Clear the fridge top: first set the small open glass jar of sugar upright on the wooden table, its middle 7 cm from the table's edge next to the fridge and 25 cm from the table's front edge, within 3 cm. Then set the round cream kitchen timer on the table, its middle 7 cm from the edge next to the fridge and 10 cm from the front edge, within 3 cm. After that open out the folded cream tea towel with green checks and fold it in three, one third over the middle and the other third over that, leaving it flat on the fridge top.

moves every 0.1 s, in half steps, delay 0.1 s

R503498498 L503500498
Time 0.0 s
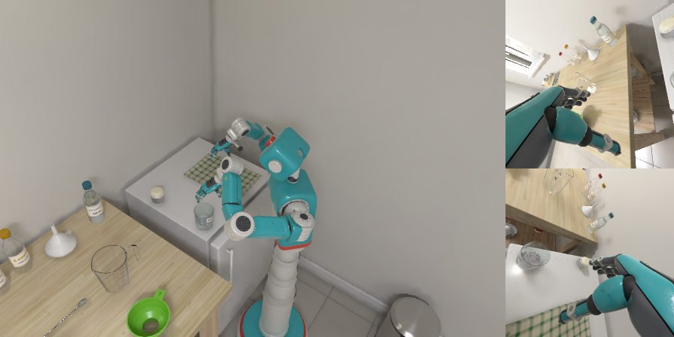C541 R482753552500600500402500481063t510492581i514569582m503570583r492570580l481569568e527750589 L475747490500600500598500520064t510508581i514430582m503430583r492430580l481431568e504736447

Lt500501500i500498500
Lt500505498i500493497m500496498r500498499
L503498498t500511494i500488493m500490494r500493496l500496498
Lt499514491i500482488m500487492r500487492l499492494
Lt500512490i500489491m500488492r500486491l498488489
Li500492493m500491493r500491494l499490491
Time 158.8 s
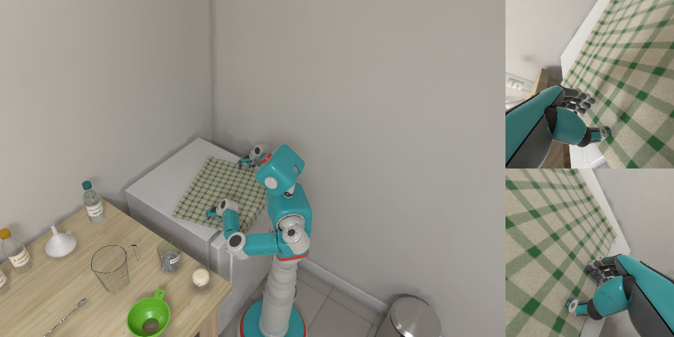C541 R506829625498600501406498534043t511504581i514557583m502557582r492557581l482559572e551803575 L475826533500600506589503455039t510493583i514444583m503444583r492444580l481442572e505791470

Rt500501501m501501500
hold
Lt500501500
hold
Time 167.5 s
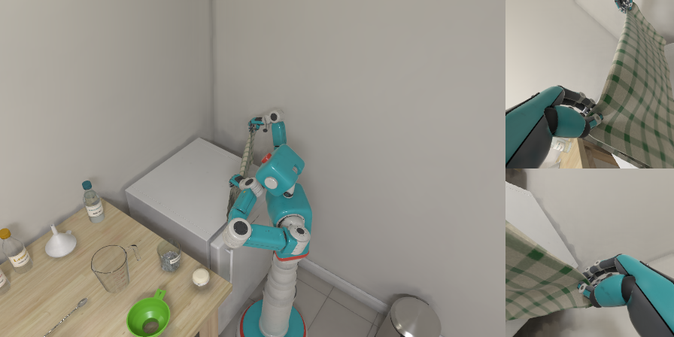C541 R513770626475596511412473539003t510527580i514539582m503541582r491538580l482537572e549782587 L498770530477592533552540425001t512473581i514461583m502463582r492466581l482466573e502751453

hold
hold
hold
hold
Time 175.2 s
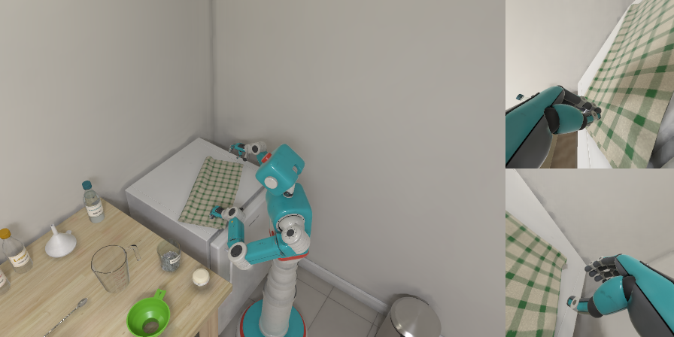C541 R493807626463590522422457546038t510507582i514554583m503555582r491555580l482557572e547807572 L476823534471593523574537443000t509469582i514465583m503465582r492467580l482466572e508796462

L503524498
L502526499e513522506
L502522499e515522505
L503516498e512516504
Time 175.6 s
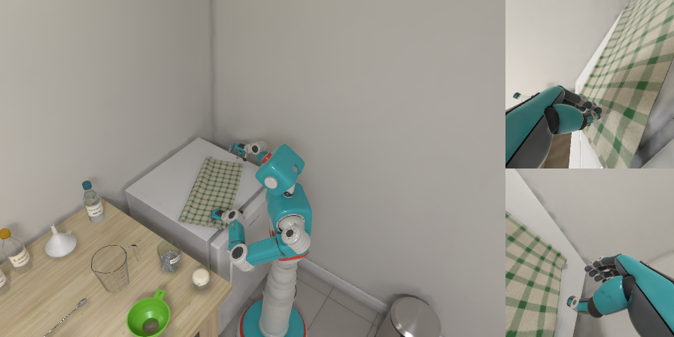C541 R493807626463590522422457546038t510507582i514554583m503555582r491555580l482557572e547807572 L476828534471593523574537443000t509468582i515466583m503465582r492467580l482466572e511800463

L503510498
L502504499r500504500l500503500
L498500504500502500500
L489500509500504500500
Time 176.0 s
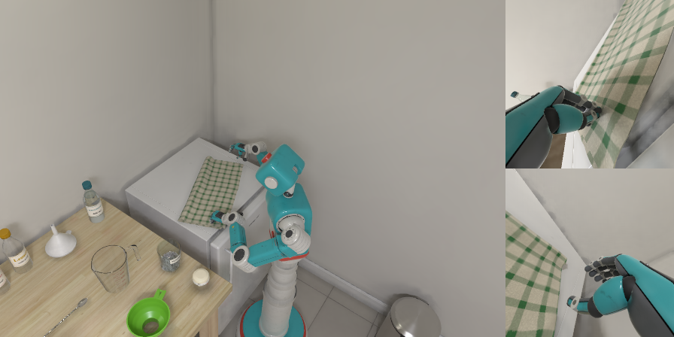C541 R493807626463590523422457546038t510507582i514554583m503555582r491555580l482557572e547807572 L476830534471593523574537443000t509467581i515466583m503465582r491469581l481468572e511801463

L482502516501506502500
L480500520501506502500
L477500524500508500500
L476500525500508500500
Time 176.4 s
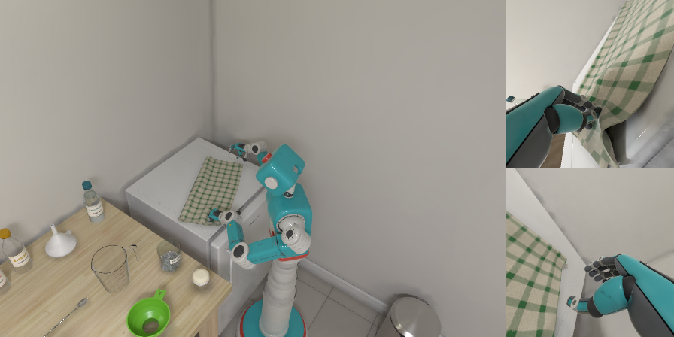C541 R493807626463590523422457546038t510507582i514554583m503555582r491555580l482557572e547807572 L472830538471593524571538440000t509467581i515466583m503465582r492472580l482469572e510799468

L478500521500508500500
L482500516
L489500512502504499500
L494496506
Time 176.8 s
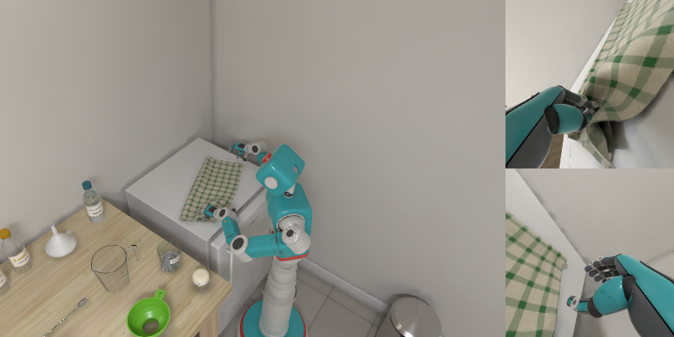C541 R493807626463590522422457546038t510507582i514554583m503555582r491555580l482557572e547807572 L468830543473593526568537437000t509467581i515466583m503465582r492473580l482469572e509796473

L498488501500502500500
L504476495t502494497i499506498m500502499r500498500
L509460487501500502500t501499499i499502499m500500499r500495500l499497500
L516448476t501511501i499493500m500493500r499489501l499489501
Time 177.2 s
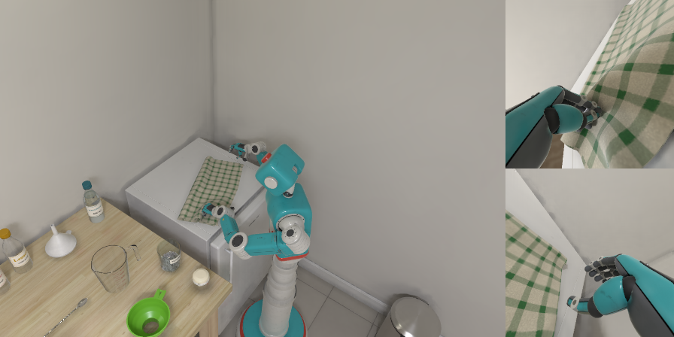C541 R493807626463590522422457546038t510507582i514554583m503555582r491555580l482557572e547807572 L467827543474593526567537436000t509468581i515466583m503465582r492471580l482469572e507794471

L524442463502498503500t501514501i500490500m500491501r499485501l500487500e485482453
L529440453502496503500t501514501i500490500m500490501r500489500l501487500
L533442448502496503500t500513500i499489500m500490500r501490499l501488499
L532452454503496501500t500509500i499492500m500492500r501492500l500491500
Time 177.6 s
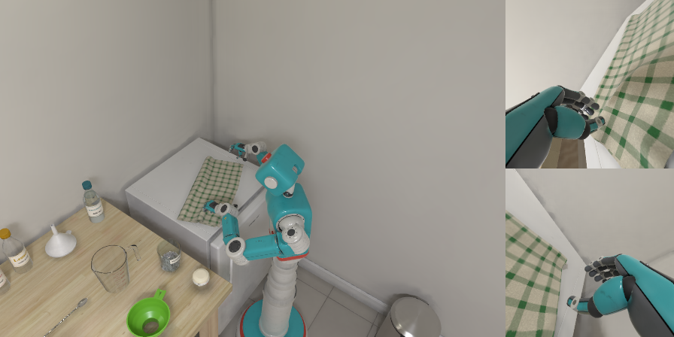C541 R493807626463590522422457546038t510507582i514554583m503555582r491555580l482557572e547807572 L472814535471592527568539438016t510482582i515456583m503455583r491457581l482455572e505791460

L523466464t500508500i499493500m500493500r500491500l500493500
L513480480501498502500l500496500
hold
L503496498500500500500l500499500
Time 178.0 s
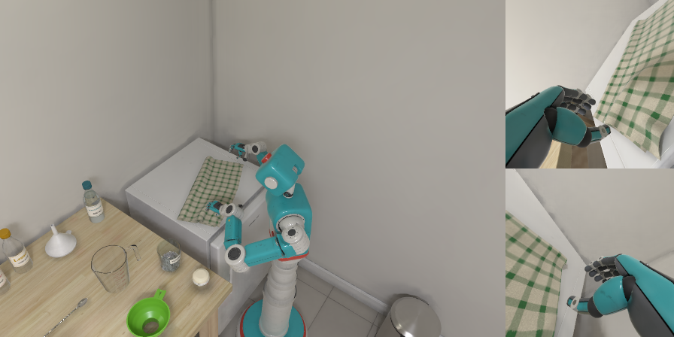C541 R493807626463590522422457546038t510507582i514554583m503555582r491555580l482557572e547807572 L475808529470591527569541440033t510491582i514448583m503447583r492447580l482446572e505790455

L502498499
hold
R501498494t500501500i500499500m500499500r500499500l500499500 L502498496i500499500m500499500r500499500l500499500
R495498484499496498500 L508494486500502500500
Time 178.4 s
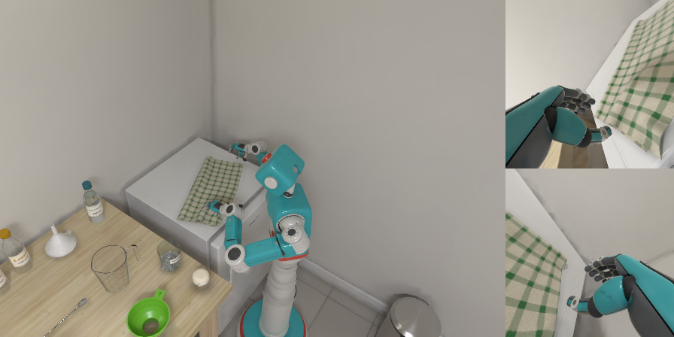C541 R493807626463590522422457546038t510507582i514554583m503555582r491555580l482557572e547807572 L475808529470591527569540440034t510491582i514448583m503447583r492447580l482446572e505790455

R485498469500492496500r500497500l500497500 L512488474500504500500t500502500i500497500m500498500r500498500l500498500
R470498445499486491500t500507500i500497500m500499500 L518480453500506500500
R456498423498482489500t500504500i500496500m500496500r500496500l500497500 L523474436500508500500t500504500i500496500m500497500r500497500l500497500
R451496411497478488500t500505500i500497500m500498500 L526470425500508500500e516472424
